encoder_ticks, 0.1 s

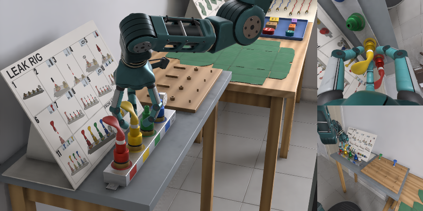R joints -38 22 80 -40 -111 -82, 437 191 95, 0 0 -100, -31 95 0, 38, tips 0 -26 152, 22 13 152, -26 15 152. Torso joints 842. Base. Camera 262 1167 605, 11 -90 -43, -99 -12 0
1620,2293,2956,1588,785,1114,38,0,-26,152,22,13,152,-26,15,152,842,0,0,2048

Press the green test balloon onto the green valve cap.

1609,2280,2975,1586,780,1109,44,0,-29,152,25,15,153,-27,16,153,842,0,0,2048
